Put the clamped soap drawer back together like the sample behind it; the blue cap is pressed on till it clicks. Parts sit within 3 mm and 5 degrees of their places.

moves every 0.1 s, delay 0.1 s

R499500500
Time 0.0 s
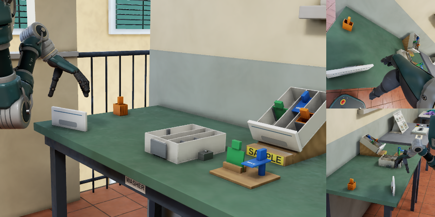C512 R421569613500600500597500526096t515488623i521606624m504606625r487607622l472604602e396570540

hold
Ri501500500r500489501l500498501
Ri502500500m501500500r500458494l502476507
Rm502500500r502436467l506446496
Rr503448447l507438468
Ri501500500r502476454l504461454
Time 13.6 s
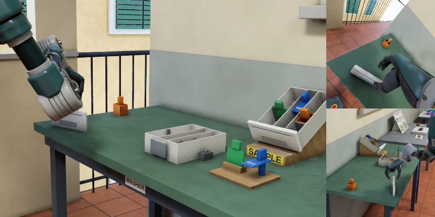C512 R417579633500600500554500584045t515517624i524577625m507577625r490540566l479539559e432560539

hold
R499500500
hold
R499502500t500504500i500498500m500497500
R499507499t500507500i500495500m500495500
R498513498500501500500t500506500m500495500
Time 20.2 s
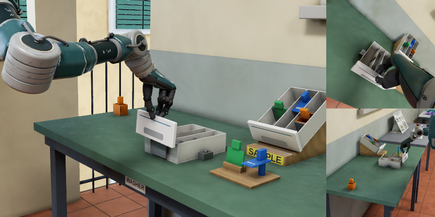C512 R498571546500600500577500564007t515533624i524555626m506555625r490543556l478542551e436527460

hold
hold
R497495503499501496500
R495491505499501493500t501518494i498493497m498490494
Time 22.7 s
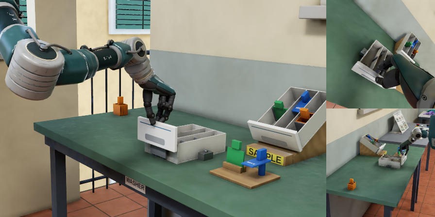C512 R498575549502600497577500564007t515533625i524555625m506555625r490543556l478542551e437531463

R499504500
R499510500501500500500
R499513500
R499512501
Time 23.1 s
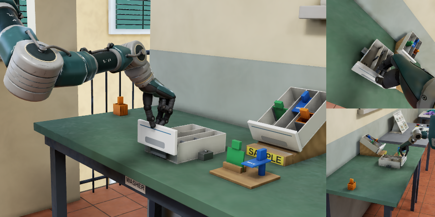C512 R498578549502600497577500564007t515533625i524555625m506555625r490543556l478542551e436531463

R499511501
R498509501
R498505501
R499502501
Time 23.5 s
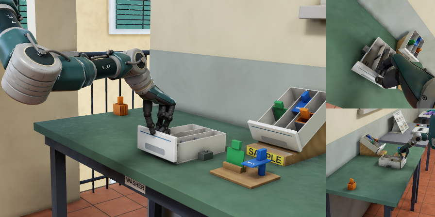C512 R498582549502600498577500564007t515533625i524555625m506555625r490543556l478542551e435533464

R499501501
Rt502519494m499491496
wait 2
Rt501509497i499497499m500495498
R499499501t500499500i500499500m501500500
Ri500501500m501501500
Rt500499500i500502500m500502500
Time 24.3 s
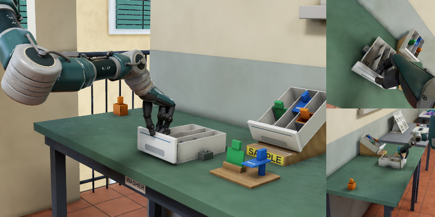C512 R498583549502600498577500564010t515531625i524555625m506555625r490543556l478542551e435533464

Rt500499500i500503500m500502500
R499498501t500498500i500503500m500503500
R499495501t500493499i500509500m500509500r500498504l501498502
R499491501t500489499i500514500m500514500r500499503l500499502
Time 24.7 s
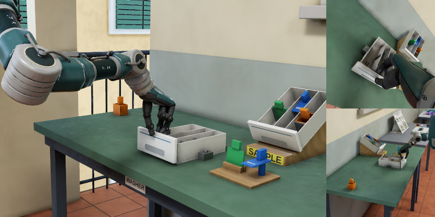C512 R498583549502600498577500564014t515529625i524559625m506558625r490543556l478542551e435533464

R499486500t500487499i500517500m500517500r500498507l500499504
R500482500t500492500l500499503
R508479496r500500504l501497504
R519478491r500500502l501498503
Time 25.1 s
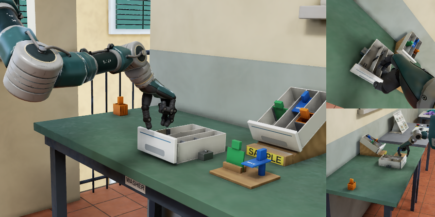C512 R499577549502600498577500564044t514517624i524576625m506576625r490541563l478540555e436531463

R533481485r500500502l501499504
R542487480501500501500
R547492478r500500502
R548496478
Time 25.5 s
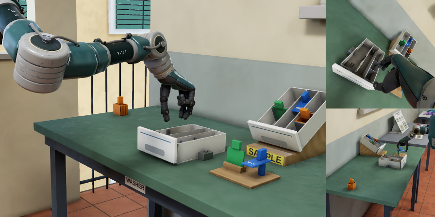C512 R511571543501600498577500564045t514517624i524577625m506577625r490541565l479539559e440527464

R548500479
R548503479501500500500
R547504479r500499500
R545504480500500500500
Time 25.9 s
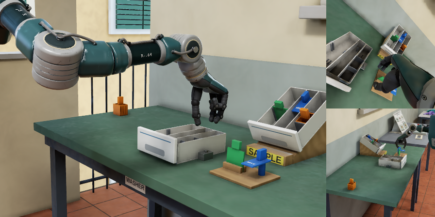C512 R534571532500600500577500564045t514517624i524577625m506577625r490541566l479539560e447526469

R539504483500500500500
R531505486
R521507489
R512508493
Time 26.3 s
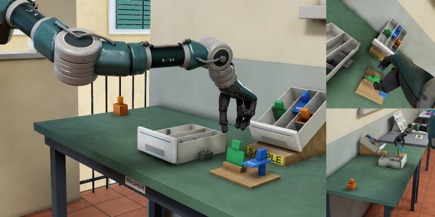C512 R549573525499600500577501564045t514517624i524577625m506577625r490540566l479539560e455525478

R505505497
R500501500
hold
hold
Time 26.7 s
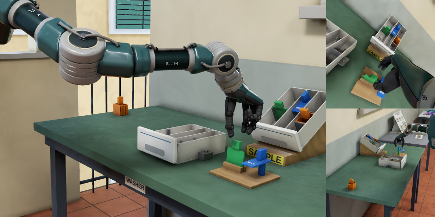C512 R553575523500600500577500564045t514517624i524577625m506577625r490540566l479539560e457525481

hold
R498506502t501503500i500497500m500497500
R498512503t501505500i500495500m500495500
R498516503
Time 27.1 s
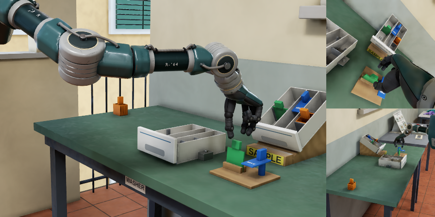C512 R552577523500600500577500564043t515518624i524575625m506575625r490540566l479539560e457525481

R498515502t500505500i500495500m500495500
R498512501t500504500i500495500m500495500
R498508500t500504500i500495500m500495500
R498504500t500504500i500495500m500495500
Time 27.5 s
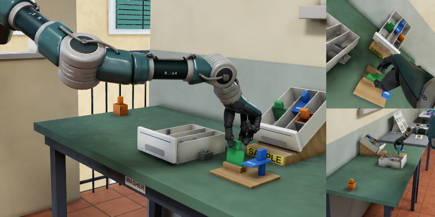C512 R552583523500600500577500564031t515523624i524569625m506569625r490540566l479539560e457528483

Rt500505500i500495500m500495500
Rt500505500i500495500m500495500
Rt500505500i500495500m500495500
Rt500505500i500495500m500495500
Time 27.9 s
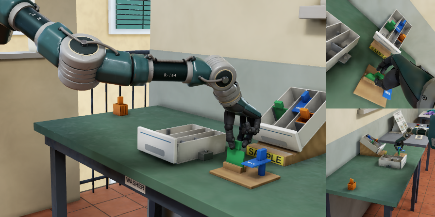C512 R552584523500600500577500564020t516529625i524563625m506563625r490540566l479539560e456528484

Rt499505500i500495500m500495500
Rt499505500i500495500m500495500
Rt500505500i500494500m500495500
Rt500501500i499498500m500499500
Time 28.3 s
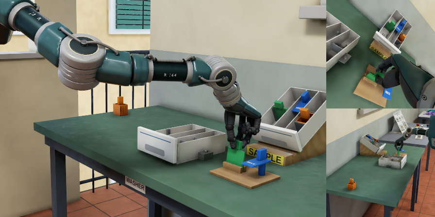C512 R552584523500600500577500564010t515533625i524558626m506558626r490540566l479539560e456528484

Rt501508497i499497498m500497498r500500499l500501499
Rt501515495i498495497m500495497r500500497l500500498
Rt502519493i498492497m500493496l501500497
Rr500500497l501500497
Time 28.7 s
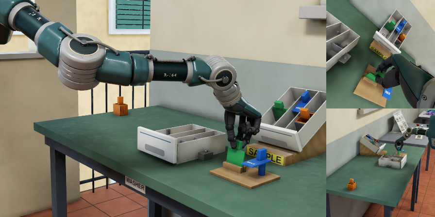C512 R552584523500600500577500564008t515534624i524557625m506557625r490540564l479539558e456528484

Rm499492496r500500497
R499498501r500500497l500500497
R498495501r500500497
R498490501
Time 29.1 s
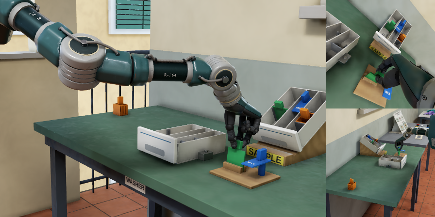C512 R552584523500600500577500564007t515535624i523557626m506557625r490540561l479539555e456528484

R498486500i499491496r500501497l500501498
R498482501
R495476504
R492471509e500489490
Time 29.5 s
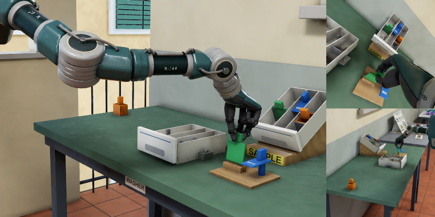C512 R552578523500600500577500564007t515535624i524557625m506557625r490540558l479540553e456527482

R484471518499500499500i498492497r499501499l500501499e498492489
R476476528498500499500e496497491
R469483536498500499500e495502494
R465487540498500498500r500501499l500501499e496503496
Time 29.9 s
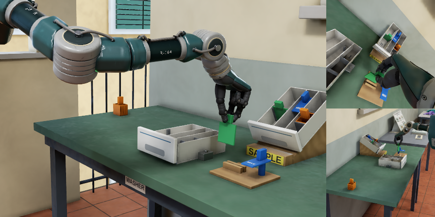C512 R545567532501600498577500564007t515535624i524557625m506557625r490541557l478541552e455524477

R463492543
R463496543498500499500
R465498544498500499500
R466499543498499498500
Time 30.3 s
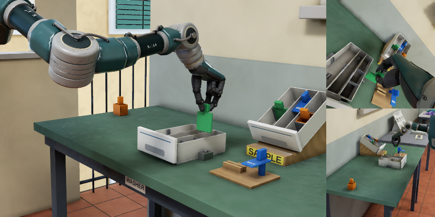C512 R531564550504600495577500563007t515535624i524557625m506557625r490542556l478542551e454526477

R464501542
R464504540498500499500
R468505537498500499500
R474506531
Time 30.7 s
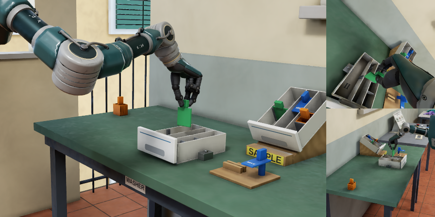C512 R519565565506600493577500564007t515535624i524557625m506557625r490542556l478542551e454531483

R483508522
R489509513
R494505506
R497501503
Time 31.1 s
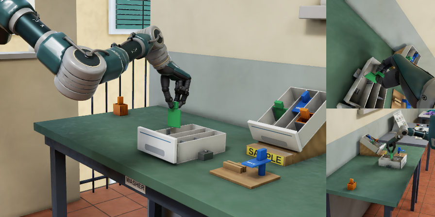C512 R511568575506599492577500564007t515535624i524557625m506557625r490542556l478542551e455535489

hold
hold
hold
R497500499502499496500t501516494r500501500
R496500497505499493500
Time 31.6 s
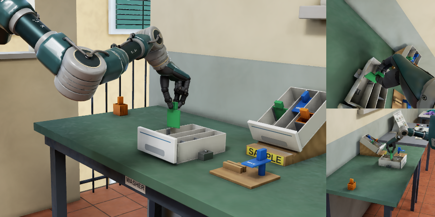C512 R511569575506600492577500564007t515535624i524557625m506557625r490542556l478542551e454536490

R496501497504499494500
R498503499
R499505502
R499506502
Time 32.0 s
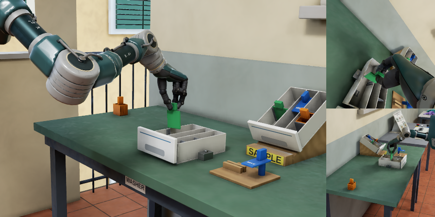C512 R510570574513599497576492565007t515535624i524557625m506557625r490543556l478542551e451537486

R498504502
R496502502
R497502502
R498503502501500501500
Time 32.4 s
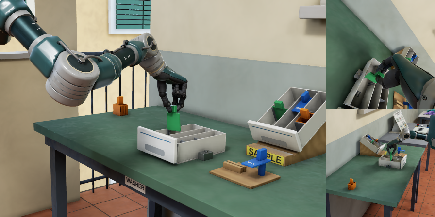C512 R510572575513599497576492565007t515535624i524557625m506557625r490543556l478542551e451538486

R501505498503500503500
R503506495505500505500
R504506494506500505500
R503505496504500503500
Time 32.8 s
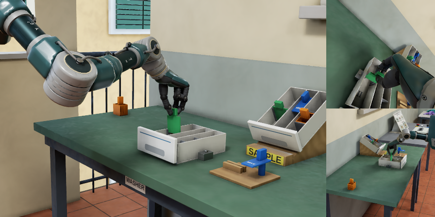C512 R511574574508600502576492564007t515535624i524557625m506557625r490543556l478542551e450538485

R501503498502500501500
hold
hold
R498506502500501501500
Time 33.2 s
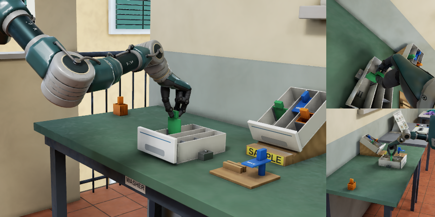C512 R512575573507600505576492564007t515535624i524557625m506557625r490543556l478542551e449538484

R498512502
R498516502500501501500e499502501
R499516501
R498514500
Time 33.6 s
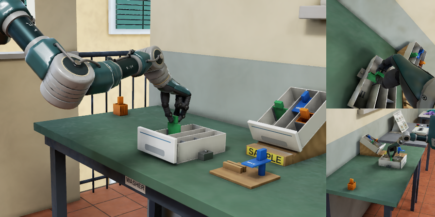C512 R511580574505600505577493563007t515535624i524557625m506557625r490543556l478542551e448539484

R498512500
R499509501
R499505501
hold
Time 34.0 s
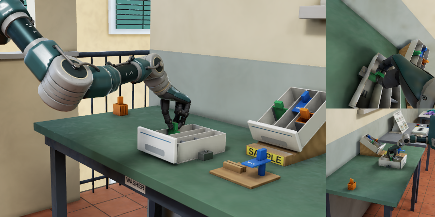C512 R511585573505600505577493563007t514535624i524557625m506557625r490543556l478542551e447541485

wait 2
Rt501508498i499496499m500496499
R499499500t500501500i500499500m500499500
Rt500499500i500501500m500501500
R499499500t500499500i500502500m500502500
Rt500498500i500503500m500503500
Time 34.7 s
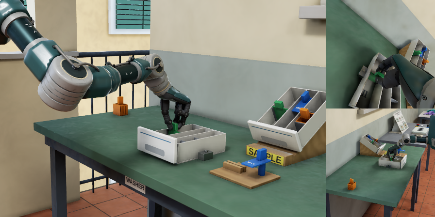C512 R511585573505600505577493563010t514533624i524558625m506558625r490543556l478542551e447541484

R499498501t500498500i500503500m500503500
R499495501t500492500i500509500m500509500r500499502l500499503
R499491501t500487500i500514500m500514500r500498506
R499486500t501487500i500515500m500515500r500499505l501498506
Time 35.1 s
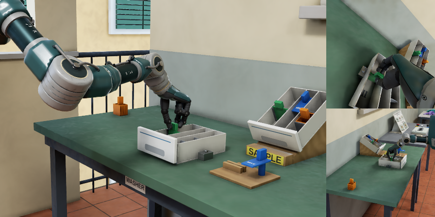C512 R511584573505600505577493563017t514530624i524562625m506562625r490543557l478542551e447540484

R501483499r500499503l500499504
R507481493500503500500r500500502l500500503
R513483486500507500500t500498500r500500502l500500502
R518487481499512500500m501500500r500500502
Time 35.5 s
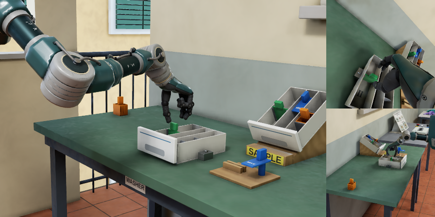C512 R513578572505600505578493562044t515518624i524576625m506577625r490541562l478540557e449538483

R520492478499517501500r500500502
R521494477499519501500r500500502l501500501
R521496477499519501500
R520496478499519500500r500500502
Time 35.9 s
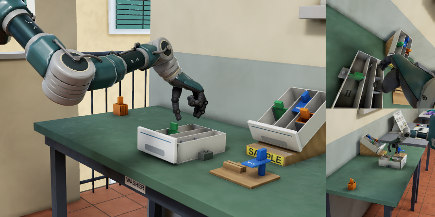C512 R522574561505600503591494541045t515517624i524577625m507577625r490541565l479540558e449537482

R519497478500519500500r500499501l500499501
R519497478500519500500
R521498477499519501500
R522499477499519501500
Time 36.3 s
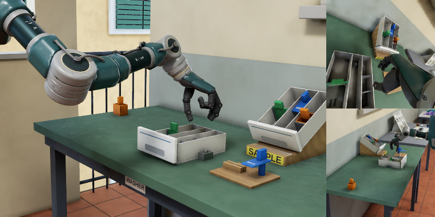C512 R531573551505600502599495514045t515517624i524577625m507577625r490540566l479539560e450537484

R521499477499519501500
R520499478500519500500e508496508
R520499478500519500500
R520499477499519500500
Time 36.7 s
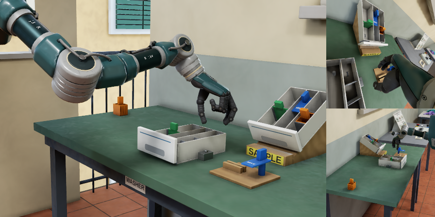C512 R539573543503600500599497490045t515517624i524577625m507577625r490540566l479539560e453536487

R520499477499519501500
R519500478500519501500
R520499478500519500500
R520499478500519500500
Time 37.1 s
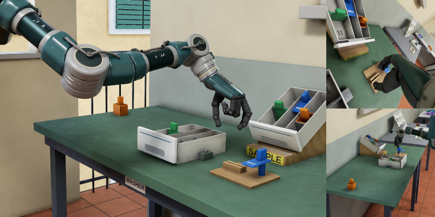C512 R548573532502600500593498463045t515517624i524577625m507577625r490540566l479539560e457534492

R520500477500519500500
R520501477500519500500
R520501477500519501500
R520502477500518501500
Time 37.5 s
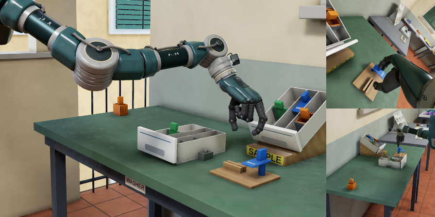C512 R558574521501600500577500436045t515517624i524577625m507577625r490540566l479539560e461531499

R520503478500515500500
R515506482499509499500
R510507487
R504505493
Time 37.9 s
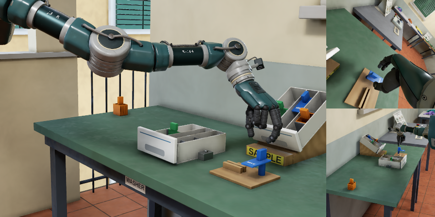C512 R566576512500600500564500423045t515517624i524577625m507577625r490540566l479539560e468524508

R500501498
hold
R498499501500500500500
R498499501
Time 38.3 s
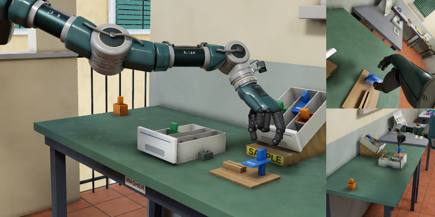C512 R567577511500600500564500423045t515517624i524577625m507577625r490540566l479539560e468523509

hold
hold
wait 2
R498505500t500503500i500497500m500497500
R498512499t500505500i500495500m500495500
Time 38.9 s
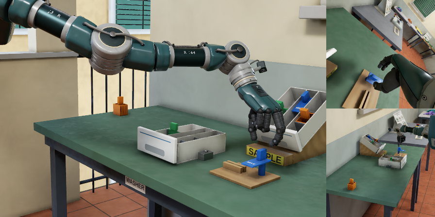C512 R567577511500600500564500423045t515517624i524577625m507577625r490540566l479539560e468523510

R498516500t500505500i500495500
R498515501t500505500i500495500m500495500
R498511501t500504500i500495500m500495500
R498507500t500504500i500495500m500495500
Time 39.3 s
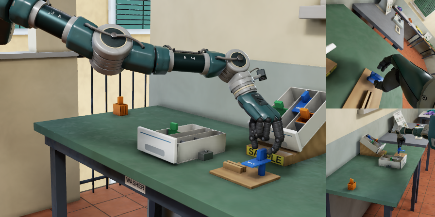C512 R567584511500600500564500423035t515522624i524571625m507572625r490540566l479539560e469523512

Rt500504500i500495500m500495500
Rt500505500i500495500m500495500
Rt500505500i500495500m500495500
Rt500505500i500495500m500495500
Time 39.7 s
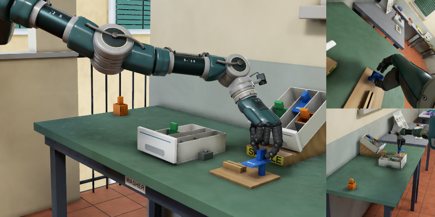C512 R567586511500600500564500423024t515526625i524565625m507565625r490540566l479539560e469523514

R497499501t500505500i500495500m500495500
Rt500505500i500495500m500495500
Rt500505500i500495500m500495500
Rt499500500i500495500m500495500
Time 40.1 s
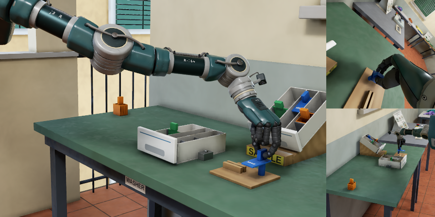C512 R567586511500600500564500423014t515531625i524560626m507560625r490540566l479539560e469523513

R498499500i500494500m500499500
Rt500506498i499498499m499498499
Rt501516495i499496498m499496497r500501498l500501498
Rt503523493i498494497m499492496r500500497l501500497
